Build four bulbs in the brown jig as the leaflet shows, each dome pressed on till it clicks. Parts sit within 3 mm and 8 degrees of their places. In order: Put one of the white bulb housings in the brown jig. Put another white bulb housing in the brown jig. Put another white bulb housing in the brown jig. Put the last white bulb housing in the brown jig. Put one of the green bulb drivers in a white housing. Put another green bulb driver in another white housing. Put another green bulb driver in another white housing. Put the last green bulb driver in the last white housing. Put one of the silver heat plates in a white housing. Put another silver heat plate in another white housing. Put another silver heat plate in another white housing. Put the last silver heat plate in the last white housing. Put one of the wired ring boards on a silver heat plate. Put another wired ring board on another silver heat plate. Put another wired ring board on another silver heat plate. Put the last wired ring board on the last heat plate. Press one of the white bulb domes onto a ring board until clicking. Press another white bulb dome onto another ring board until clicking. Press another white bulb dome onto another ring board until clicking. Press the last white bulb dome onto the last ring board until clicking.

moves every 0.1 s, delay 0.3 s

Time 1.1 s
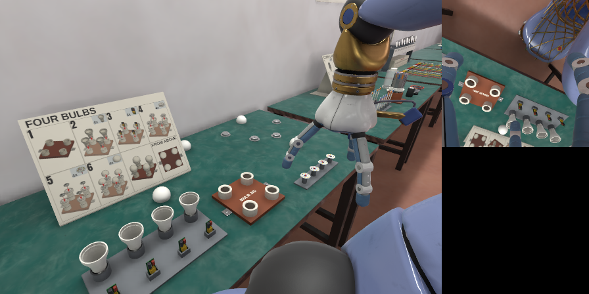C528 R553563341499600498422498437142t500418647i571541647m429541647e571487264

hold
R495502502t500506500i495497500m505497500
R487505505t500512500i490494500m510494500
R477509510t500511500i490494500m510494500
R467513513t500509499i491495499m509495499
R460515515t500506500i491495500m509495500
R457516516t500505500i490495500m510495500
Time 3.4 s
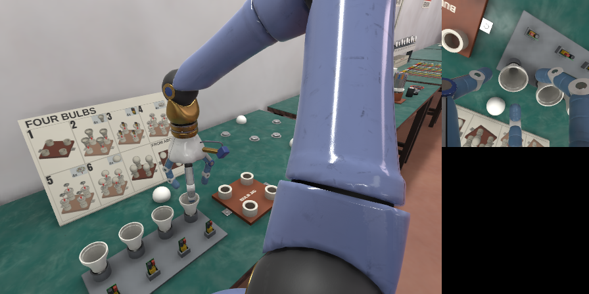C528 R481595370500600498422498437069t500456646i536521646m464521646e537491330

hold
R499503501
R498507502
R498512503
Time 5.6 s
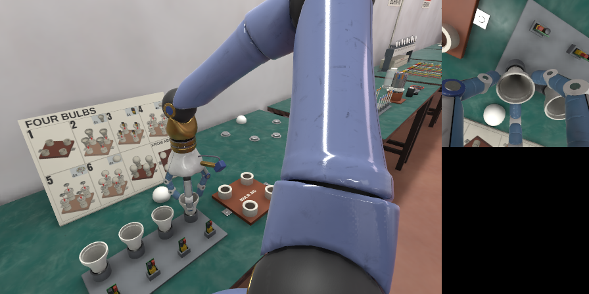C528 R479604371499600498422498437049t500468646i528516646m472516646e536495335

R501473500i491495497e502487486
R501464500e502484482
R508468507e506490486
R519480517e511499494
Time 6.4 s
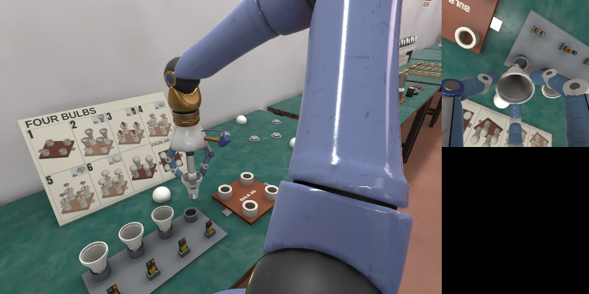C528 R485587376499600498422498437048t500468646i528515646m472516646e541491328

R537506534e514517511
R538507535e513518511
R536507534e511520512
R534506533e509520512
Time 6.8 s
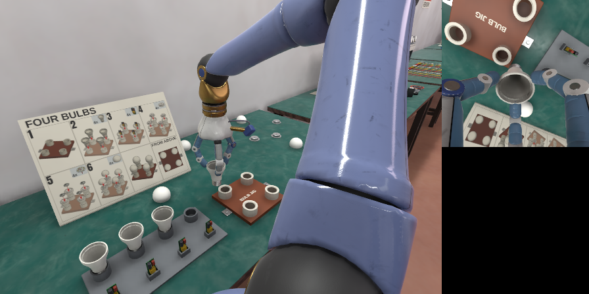C528 R501590391499600498422498437048t500468646i528515646m472516646e548498333

R529505528e506516510
R521504520
R511502511
hold
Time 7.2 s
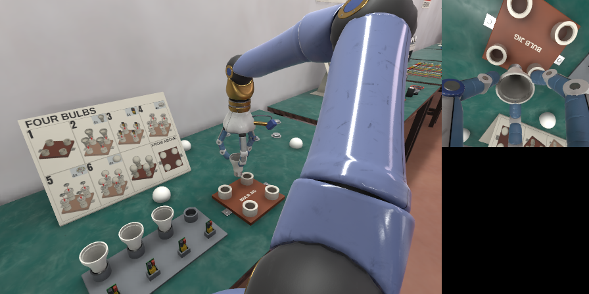C528 R517592406499600497422498437048t500468646i528515646m472516646e552507339

hold
hold
R500500500
R500501500
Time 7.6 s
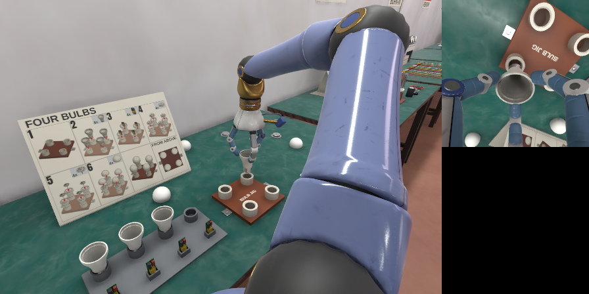C528 R521593410499600498422498437048t500468646i528515646m472516646e553509340

R500505500
R500510500
R500514499
R500515499
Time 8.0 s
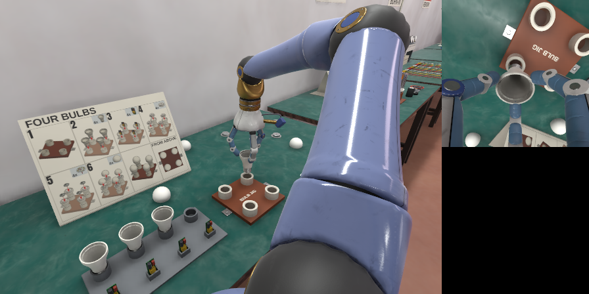C528 R522594410499600498422498437048t500468646i528515646m472516646e553509340

R500513500
R500511500
R500506500
hold
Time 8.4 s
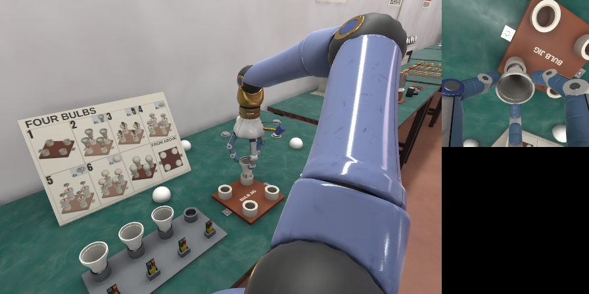C528 R522601410499600498422498437048t500468646i528515646m472516646e554512341

hold
R501500500t500505499i493497498m506496498
R501501500t500501500i498499500m502499500
Rt500499500i501500500m499500500
Rt500499500i501501500m499501500
R500499500t500498500i502501500m498501500
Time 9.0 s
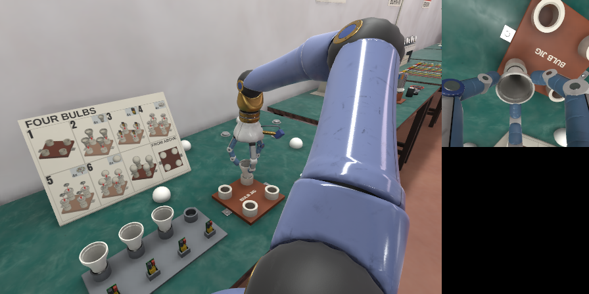C528 R522602410499600498422498437048t500468646i528515646m472516646e554512342

R500496500t500498500i502501500m498501500
R499488499t500494500i506504500m495503500
R496480496t500492500i508505500m493504500
R485478486t500493500m493504500
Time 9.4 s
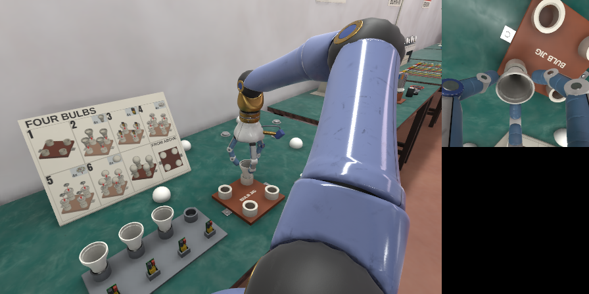C528 R522602410499600498422498437053t500465646i530517646m470517646e554512342

R473482475e491477487
R465490468e488477487
R461497465e488480489
R461501463e487483491
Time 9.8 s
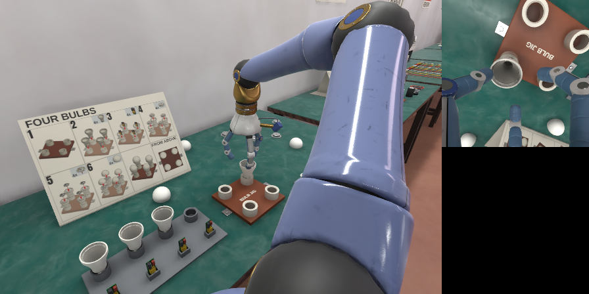C528 R515593404500600499422499437070t500457646i537521646m463521646e552505337

R460503462e486485492
R460503462e484487494
R460504463e482488495
R460504463e481490496
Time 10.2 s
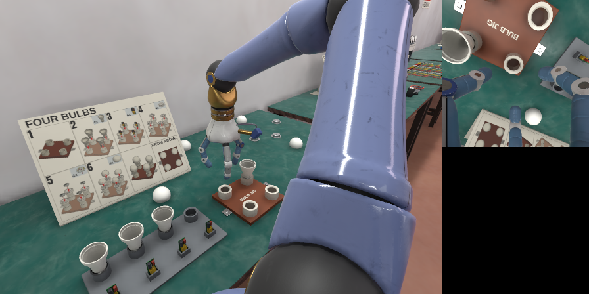C528 R498593388500600499422499437071t500457646i538521646m462522646e546496333

R460503463e480491497
R461505464e478493499
R463507465e477496501
R469510472e480499503
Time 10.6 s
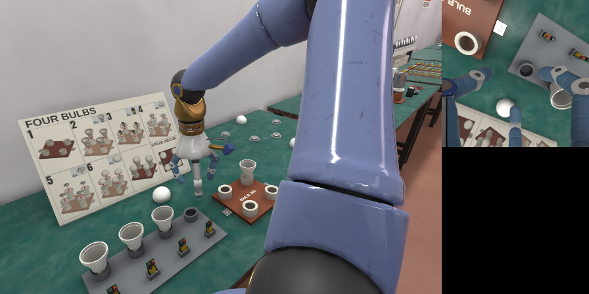C528 R478595369500600499422499437071t500457646i538521646m462522646e537491331

R478512481
R488514490
R495515495
R499509498
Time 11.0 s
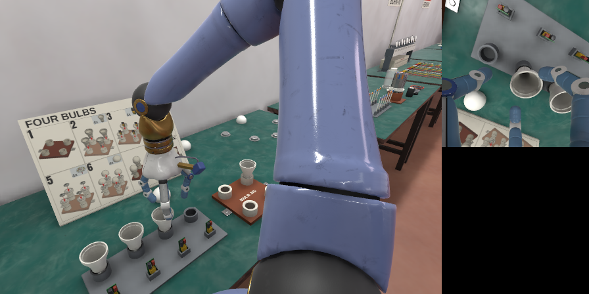C528 R467599359500600499422499437071t500457646i538521646m462522646e527491332

hold
hold
R500500500
Rt500502500i498499500m502499500
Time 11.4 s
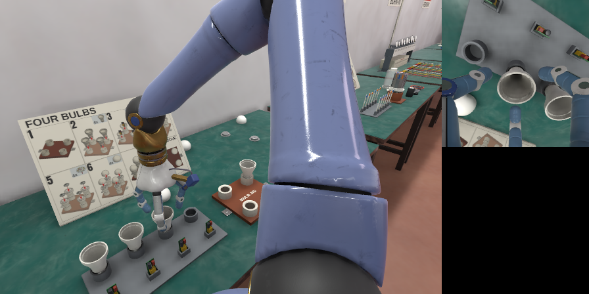C528 R465604358500600498422499437071t500457646i538521646m462522646e526492334

Rt500508500i493496500m507496500
Rt500511500i490495500m510494500
Rt500511500i490495500m510494500
Rt500501500i499500500m501500500
Rt500503499i496497499m504498499
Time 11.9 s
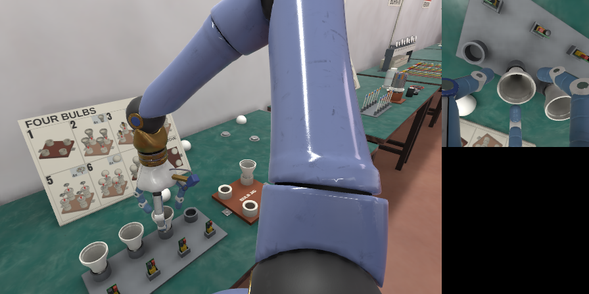C528 R465604357499600498422498437059t500464646i533519646m467519646e526492334

Rt500506498i491495497m508495497
Rt500508498i489494497m510494497
R500498500
R500489500
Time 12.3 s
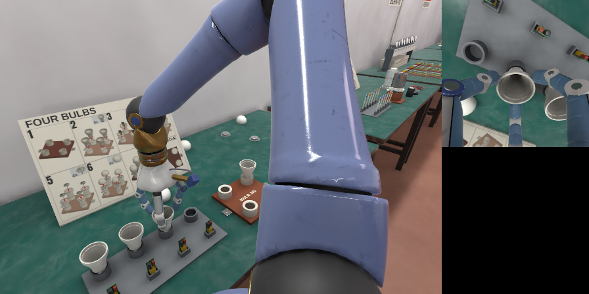C528 R465604358499600498422498437050t500468646i529516646m471517646e526492334

R501479501
R503470502
R506467506
R518478516e514494490
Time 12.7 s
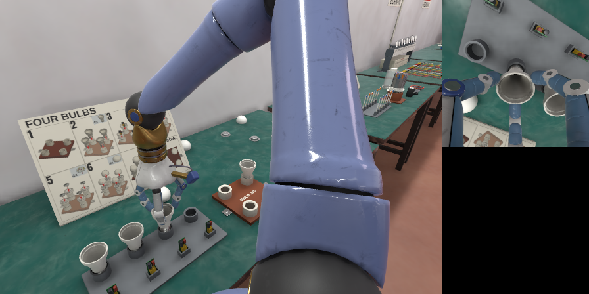C528 R466599358499600498422499437048t500468646i528516646m472516646e527490332

R530492527e518501497
R536501533e521507504
R538504536e521511507
R539506537e520512508
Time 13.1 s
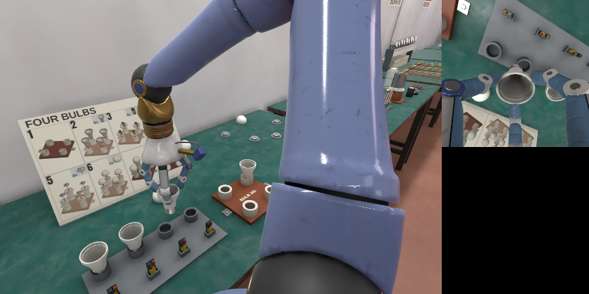C528 R473589365499600498422498437048t500468646i528516646m472516646e534488327

R539506536e519513508
R538506535e517514508
R535505532e515514508
R528504525e511511506
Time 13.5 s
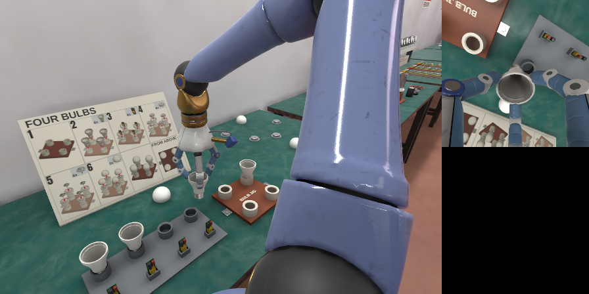C528 R492592383499600498422498437048t500468646i528516646m472516646e543493331

R519503518
R509501509
R502500502
hold
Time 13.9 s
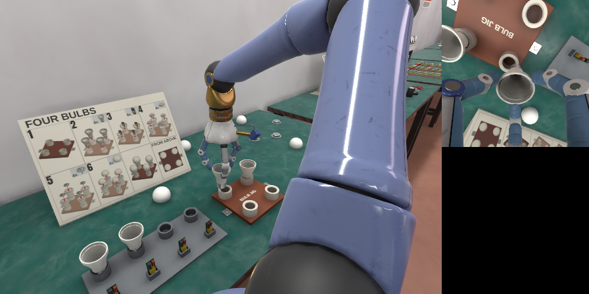C528 R503594392499600498422498437048t500468646i528516646m472516646e548499334

hold
R500505501
R501510501
R501513501
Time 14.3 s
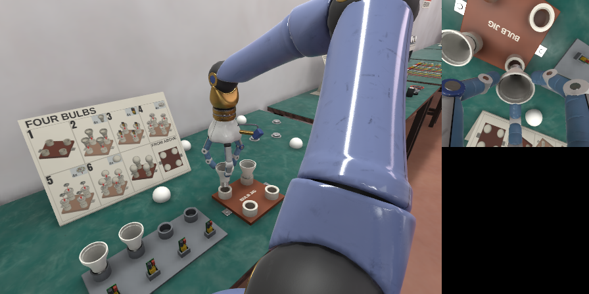C528 R503594393499600498422498437048t500468646i528516646m472516646e549499334

R501514500
R500513500
R500511500
R500506500
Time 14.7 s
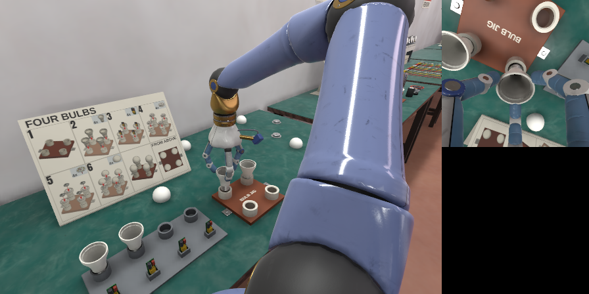C528 R504599393499600498422498437048t500468646i528516646m472516646e549502336

hold
hold
R500500500t500505498i493496498m506496498
Rt500502500i498499500m502499500
